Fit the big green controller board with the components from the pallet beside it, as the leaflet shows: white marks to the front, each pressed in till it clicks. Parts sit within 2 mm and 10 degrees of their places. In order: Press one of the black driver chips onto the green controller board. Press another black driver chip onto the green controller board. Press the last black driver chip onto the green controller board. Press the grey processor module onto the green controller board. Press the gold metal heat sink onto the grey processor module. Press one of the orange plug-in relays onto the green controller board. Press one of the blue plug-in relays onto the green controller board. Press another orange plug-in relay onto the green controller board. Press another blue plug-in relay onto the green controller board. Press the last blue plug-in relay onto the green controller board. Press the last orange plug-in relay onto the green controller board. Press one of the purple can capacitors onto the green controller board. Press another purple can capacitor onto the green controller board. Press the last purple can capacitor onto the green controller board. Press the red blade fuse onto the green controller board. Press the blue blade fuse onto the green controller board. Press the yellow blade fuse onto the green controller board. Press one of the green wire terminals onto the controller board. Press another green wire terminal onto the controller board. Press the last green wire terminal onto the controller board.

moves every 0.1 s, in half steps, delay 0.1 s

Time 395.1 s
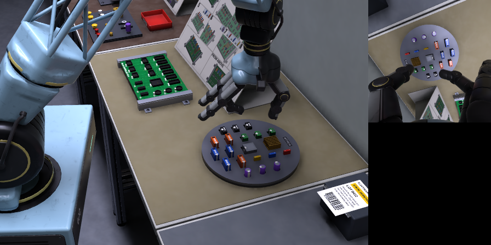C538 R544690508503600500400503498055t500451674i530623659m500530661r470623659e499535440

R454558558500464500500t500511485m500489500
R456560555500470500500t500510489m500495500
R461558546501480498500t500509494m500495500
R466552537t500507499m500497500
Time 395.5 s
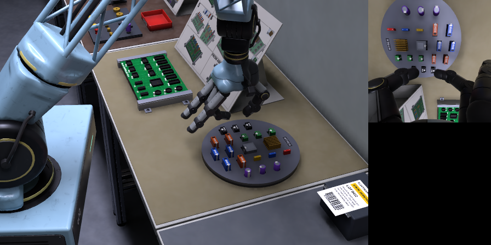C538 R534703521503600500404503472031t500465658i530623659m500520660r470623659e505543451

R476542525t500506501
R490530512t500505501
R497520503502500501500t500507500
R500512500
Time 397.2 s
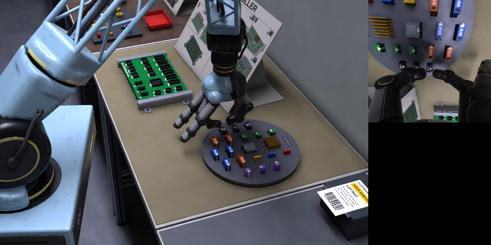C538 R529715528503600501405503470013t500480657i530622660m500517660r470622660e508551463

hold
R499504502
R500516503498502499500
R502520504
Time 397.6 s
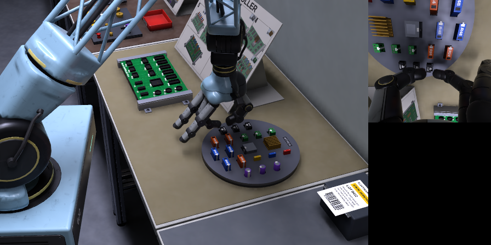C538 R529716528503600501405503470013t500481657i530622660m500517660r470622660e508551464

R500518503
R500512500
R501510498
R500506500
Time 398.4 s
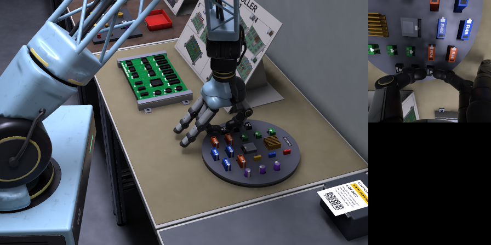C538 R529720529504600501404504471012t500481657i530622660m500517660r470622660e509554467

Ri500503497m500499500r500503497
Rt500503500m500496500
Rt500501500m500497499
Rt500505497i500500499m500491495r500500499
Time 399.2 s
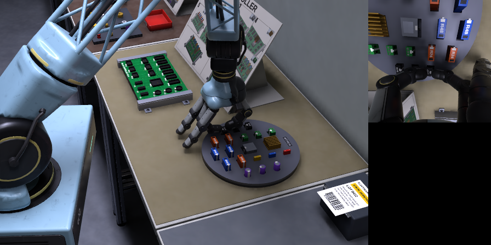C538 R529720529504600501404504471007t500483658i530613667m500514659r470615665e509554467

R500488500t500507496i500500499m500490495r500497502
R500478500t500508496i500498501m500489495r500497502
R498470499i500492505r500499501
R500470500m500490495
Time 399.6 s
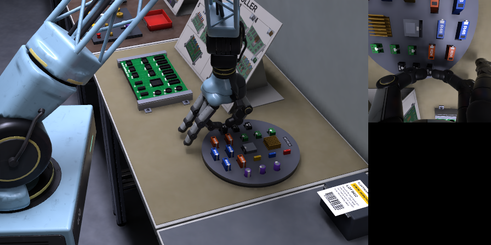C538 R529717528504600501404504471007t500483658i530612667m500514659r470609670e508552466

R501474498t500507496i500492505m500491495r500500499
R501482498t500506496i500492504m500491496r500499500
R500488500m500492496r500499501
Ri500494503r500494504
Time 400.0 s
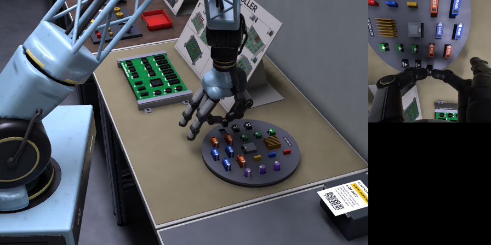C538 R529712528504600501404504471007t500483658i530602673m500514660r470608670e507549463

Ri500494503
Rt500505497m500493497r500498501
Rr500500499
Ri500504498r500504497
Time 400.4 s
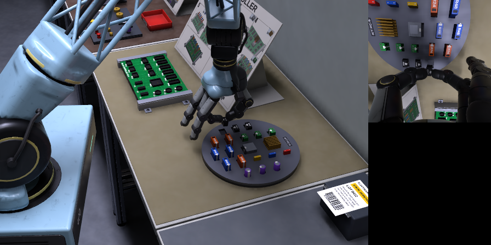C538 R529711528504600501404504471007t500483658i530595676m500514660r470603673e506549462

Ri500512494r500510494
Rr500511493
Ri500512493r500511492
Ri500511492r500504497
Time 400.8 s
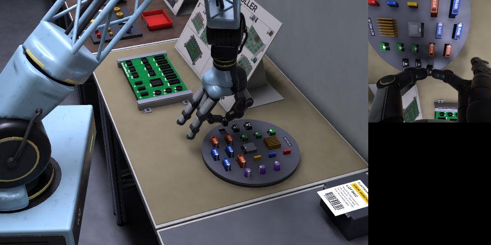C538 R529711528503600501404504471007t500483658i530606671m500514660r470613667e506549462

Ri500511492
Ri500511492r500504497
Ri500510492r500504497
Ri500508493r500504497
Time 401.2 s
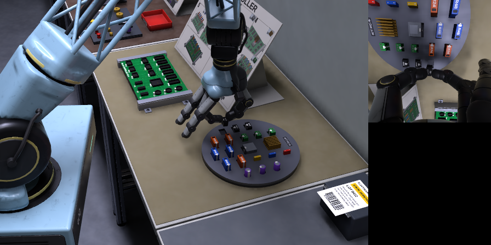C538 R529711528503600501404504471007t500483658i530619662m500514660r470617664e507549462

hold
hold
R490486515
R477476533
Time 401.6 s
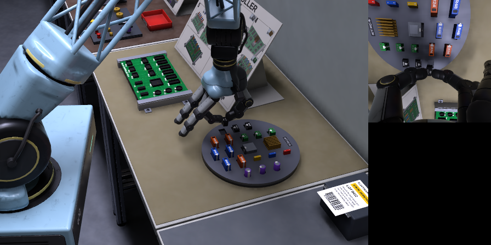C538 R529711529503600501404503471007t500483658i530625656m500514660r470620661e507549462

R461476556
R448486574501498498500
R440492586
R438492589500498497500
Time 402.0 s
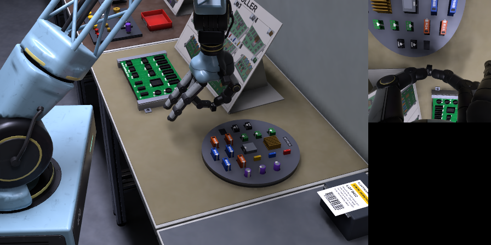C538 R520707542504600501405504470007t500483658i530625656m500514660r470620661e502548468

R436494588
R435498589501498498500
R438500589501496498500
R439498587
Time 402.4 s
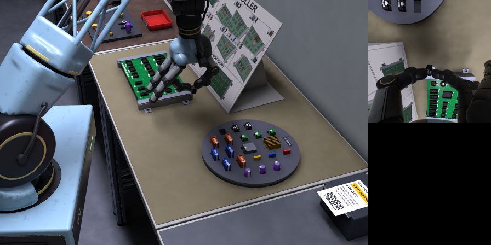C538 R506706562505600501405505469007t500483658i530625656m500514660r470620661e496551481

R438500589500498497500
R436500590501498496500
R436502590503498497500
R438500589503498497500
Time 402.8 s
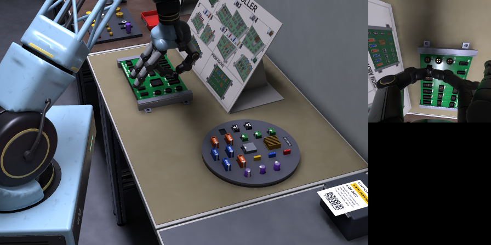C538 R493706581507600501406507467007t500483658i530625656m500514660r470620661e489557495

R438502589
R436504590501498498500
R439506587501496498500
R444504581
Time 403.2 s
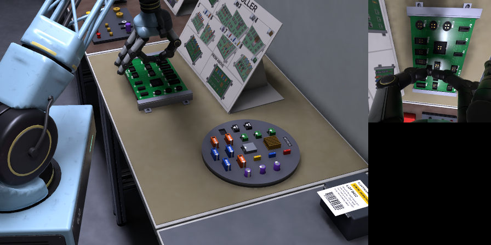C538 R480707601508600501406508466007t500483658i530625656m500514660r470620661e482565508

R450506571
R459510557
R473516538
R485516521
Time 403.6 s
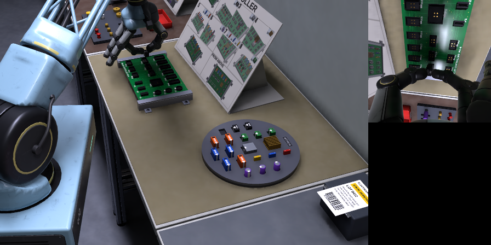C538 R470709616509600501407508465007t500483658i530625656m500514660r470620661e475575518

R492512509
R497508503
hold
hold
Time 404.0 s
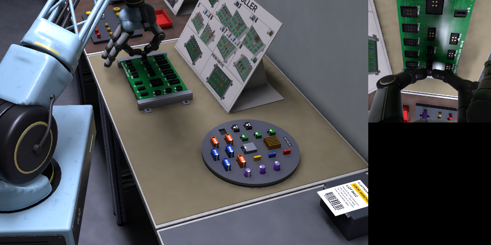C538 R468712618509600502407509465007t500483658i530625656m500514660r470620661e474578521

hold
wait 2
R501506498501502498500
R503512497503502497500
R503512497
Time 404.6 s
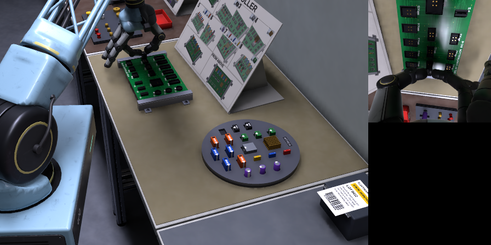C538 R468712617509600502407509466007t500483658i530625656m500514660r470620661e473578521

R501506498
R502504501
R502506501
R500506497
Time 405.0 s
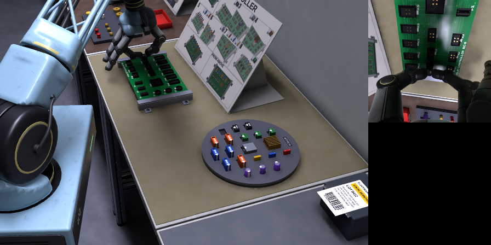C538 R469714617510599503407510466007t500483658i530625656m500514660r470620661e473579521

R498502493
R498504496
R500508500
R500510500
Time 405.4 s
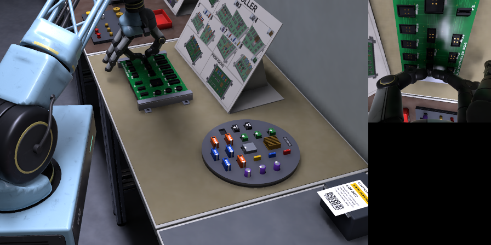C538 R469715617510599503407511466007t500483658i530625656m500514660r470620661e473579522

R500510500i500501500r500504496
hold
Ri500501499r500505495
Rr500504496
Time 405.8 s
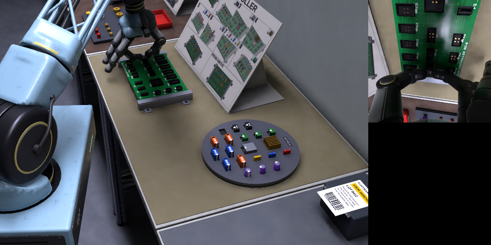C538 R469716617510599503407511466007t500483658i530626656m500514659r470622659e473580522

hold
Rt500504498m500495498r500501499
R500504500t500501499i500500501m500498499r500499501
R500502500t500499500m500500501
R500500500m500501500
R501498498t500499500
R501494498t500498500m500502500
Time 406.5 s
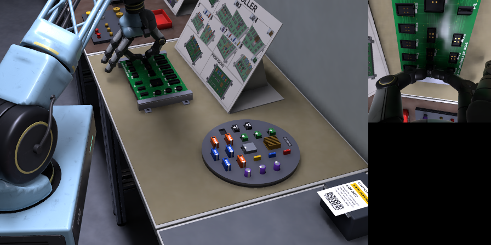C538 R469716617510599503407510466008t500483657i530626656m500514659r470625657e473580522

R500488500
R500480500
R502476494498502499500
R512480471500512500500i500499501m500501500
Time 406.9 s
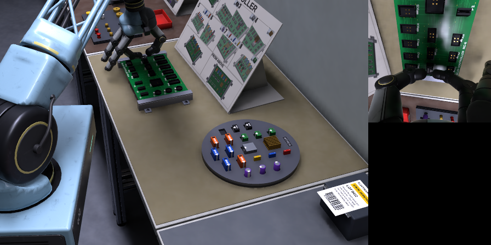C538 R469713617510599503407511466011t500481658i530626656m500516659r470624657e473578521

R522488443500524500500
R536490418500540503500
R539494405499554504500m500501501
R543496397499564504500e502444457
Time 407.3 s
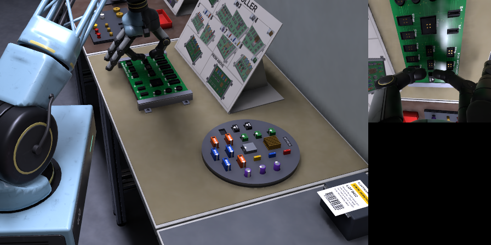C538 R473710606510599501402510483012t500481657i530625657m500516659r470624657e474570515

R541496396499570504500
R540496395499578504500
R541496396500584506500
R541498399502586504500
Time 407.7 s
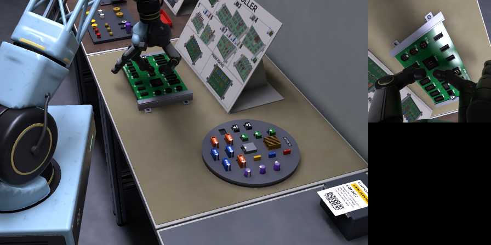C538 R482710584507600498407507535013t500481657i530625657m500517660r470624657e474557505

R541498399502588504500
R539498402502588504500
R539498405502588504500
R542498404503588503500
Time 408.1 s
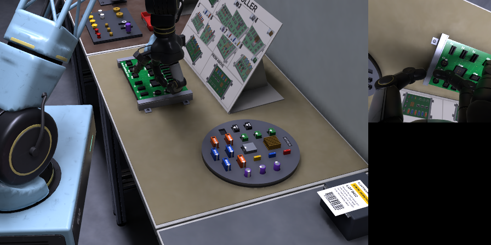C538 R491710562502600498449503586013t500481657i530625657m500517660r470624657e474548495

R543500403504590501500
R546500403503590500500
R550500404503588500500
R555500408504584498500
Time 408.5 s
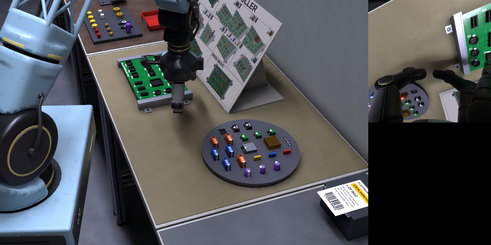C538 R500709542500600501515499599013t500481657i530625657m500517660r470624657e474541487

R562500411503582497500
R575502427501578498500
R585504449501572498500
R594508488501562496500e513522524
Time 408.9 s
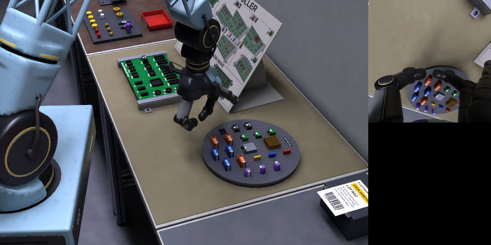C538 R514710523502600503571496571013t500481657i530625657m500517660r470624657e476538481

R590510527501554496500
R572514548500540497500
R555516547500526497500
R534514534500514497500
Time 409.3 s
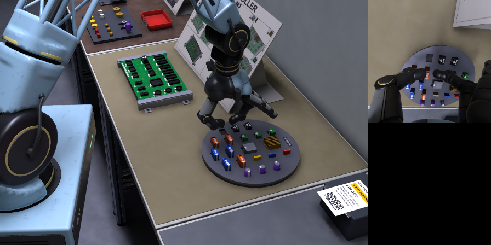C538 R535712527505600502594495534013t500481657i530625657m500517660r470624657e480546490

R519512524
R510510513
R505506507
R502504501
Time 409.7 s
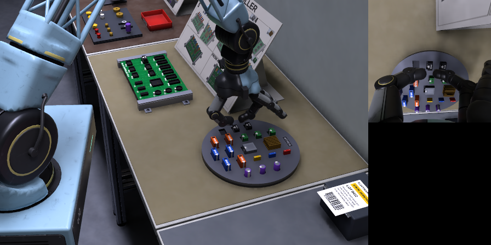C538 R539715531505600501595495530013t500481657i530625657m500517660r470624657e481549492

R500502500
hold
hold
R499508502
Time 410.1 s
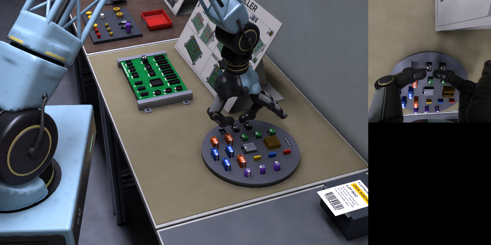C538 R539715531506600502595494530013t500481657i530625657m500517660r470624657e482550493

R499518502500502500500
R499520502
R500516500
R500510500
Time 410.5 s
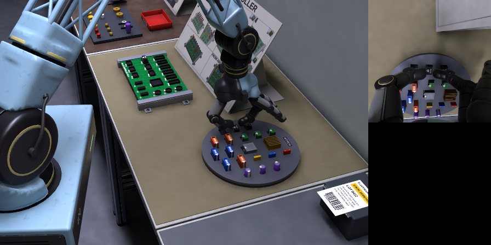C538 R539719532506600501595494529013t500481657i530625657m500517660r470624657e483552494

R500508500
hold
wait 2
Rt500503501m500496500
Rt500501500m500498499
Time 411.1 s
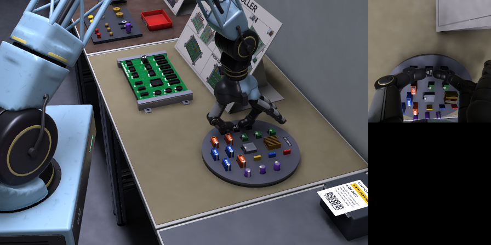C538 R539720531506600502595494529013t500481657i530625657m500517660r470624657e484553495

Rt500505498i500496504m500492496r500496503
Rt500502500i500500499m500498500r500501500
Rt500501500i500499500m500498500r500501500
Rt500502499i500497502m500496498r500497503
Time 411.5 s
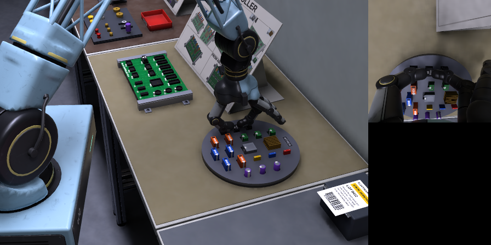C538 R539720532506600502595494529007t500483657i530623659m500514659r470623658e484553495

R500498500t500503498i500496504m500494497r500493506
R498490499t500504498m500493497
R500480497i500493505r500497502
R500470497t500505497i500492506m500492496r500499501
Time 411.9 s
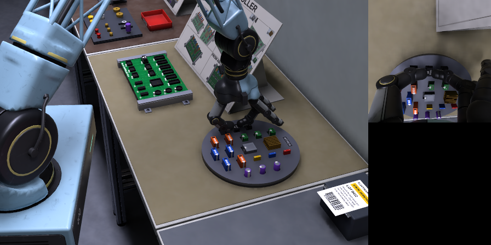C538 R539719531506600502595494529007t500483658i530620661m500514660r470616665e483552494

R500468500t500506497i500492506m500491495r500499501
R500472500i500492505m500490495r500499501
R500480500i500492505r500497502
R503486500i500492505r500496502
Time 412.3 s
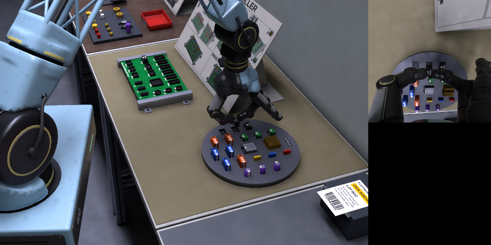C538 R539713531506600502595494529007t500483658i530611668m500513660r470613667e481549492

Ri500492505m500491495r500497502
R500498500i500492505r500496503
Rt500505497i500494503r500494504
Rm500492496r500497502
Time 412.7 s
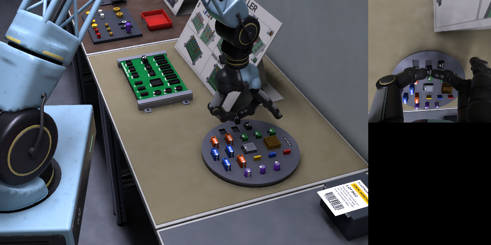C538 R539711531506600502595494529007t500483658i530601674m500513660r470609670e480548491

Rr500501500
R493490499i500497501r500501499
R480472499r500501499
R456458499r500501499
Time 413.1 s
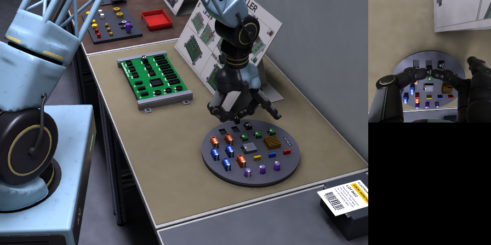C538 R538710531506600502595494529007t500483658i530596676m500513660r470605672e478545490

R426458503
R404466511500498500500
R397476520
R397482525
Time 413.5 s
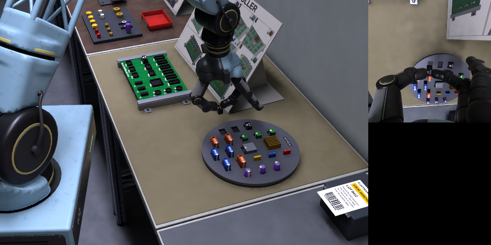C538 R521702533506600502595493530007t500483658i530595676m500513660r470603674e464537488

R399486532
R398488540500498503500
R403490546
R406492552e439500519
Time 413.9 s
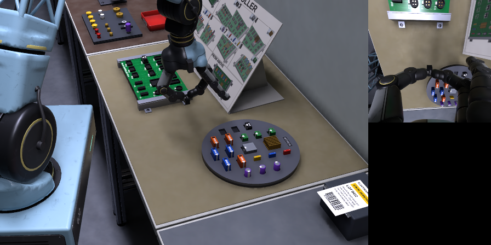C538 R502699540506600502595494530007t500483658i530595676m500513660r470603674e454534489

R409494561499498502500e441506523
R415498569500498503500e451512527
R426502578500498503500
R435504586
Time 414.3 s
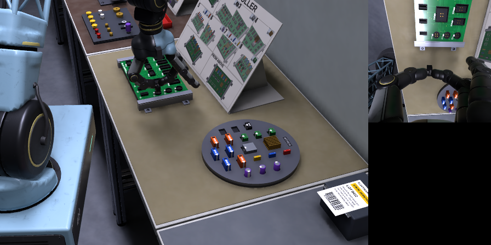C538 R482698553505600502595495531007t500483658i530595676m500513660r470603673e441535493

R444504594502498501500
R461508598
R481514602502498501500
R500522602
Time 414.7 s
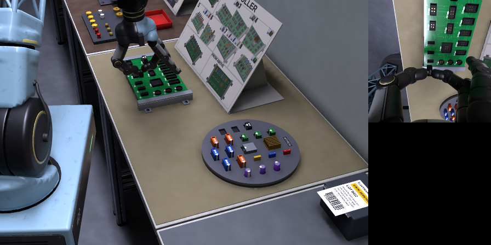C538 R470699573504600502595496532007t500483658i530595676m500513660r470603673e434542503

R519530598
R531536581502500501500
R533540560
R529538537
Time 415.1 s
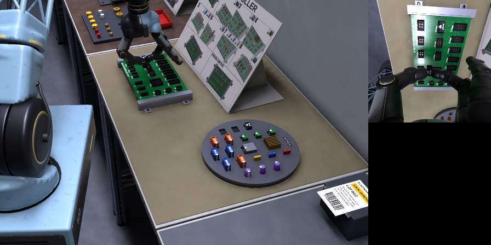C538 R473705594503600501594496533007t500483658i530595676m500513660r470603673e436556516

R519532518
R509522505
R504514501
R501508498
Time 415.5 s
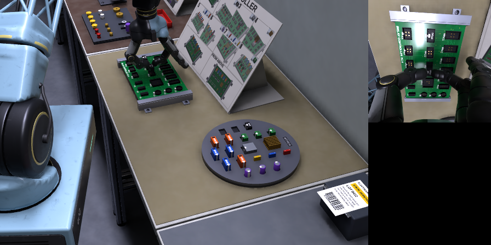C538 R477712599503600502594497533007t500483658i530595676m500513660r470603673e440563521

R501502498
hold
hold
hold
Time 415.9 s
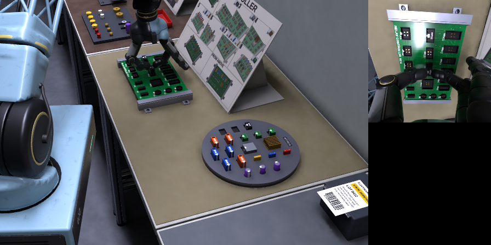C538 R477713599503600502594496533007t500483658i530595676m500513660r470603673e440564521

R500502500
R500504500
R500506503
R500506503
R500504497
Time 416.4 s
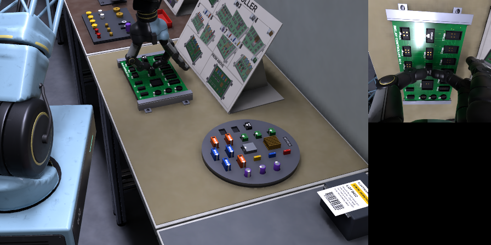C538 R477714599503600502594496533007t500483658i530595676m500513660r470603673e440564522

R498504493
R498506496
R500506500
R502508501
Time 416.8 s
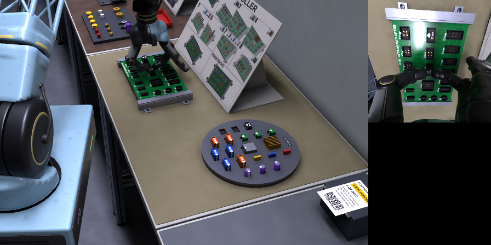C538 R477715599503600502594496533007t500483658i530595676m500513660r470603673e440564522

R501510498
R501510498
Rm500491495
Rt500506498m500490495
Rt500507498m500489495
Rt500505498m500492496r500504498
R501506498t500502500m500497499r500501499
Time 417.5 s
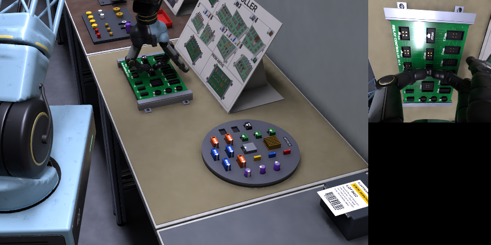C538 R477716599503600503594496533007t500482657i530595676m500513659r470603673e441565522

R501504498t500499500m500501500r500499500
R501502498r500499501
R501500498t500498500
R500494500m500502500
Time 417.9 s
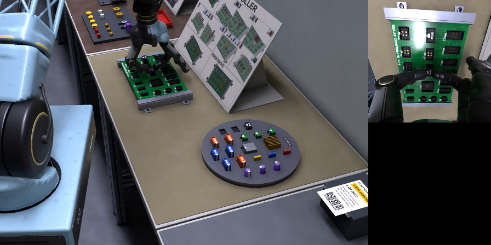C538 R477716599503600502594496533008t500482657i530595676m500514659r470603673e441565522

R500488500i500504498m500502500r500502499
R500480500i500512494r500508494
R500474494i500517491r500514490
R505474473i500516490m500501501r500510492
